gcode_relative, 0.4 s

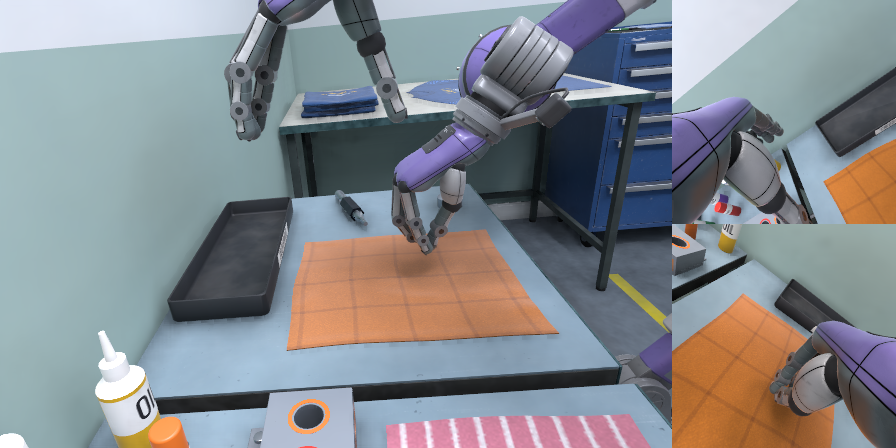R 479 21 848, 0 0 -100, 100 1 0, 0, tips 14 46 123, 23 51 126, 4 52 124, -13 53 122. L 585 136 1031, 0 0 -100, -100 0 0, 96, tips 15 12 123, 21 -106 124, 4 -106 125, -13 -107 122. Base. Camera 564 499 1096, 5 -91 -41, -100 -2 -9

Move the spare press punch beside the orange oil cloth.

T1 G91 G1 X20.9 Y-47.8 Z6.2 A-0.1 B-0.1 C3.4 S55.9
T1 M100 (thumb) -0.6 -38.5 4.1
T1 M100 (index) 0.0 34.6 1.2
T1 M100 (middle) 0.0 26.5 0.6
T1 M100 (ring) 1.1 23.2 -0.8
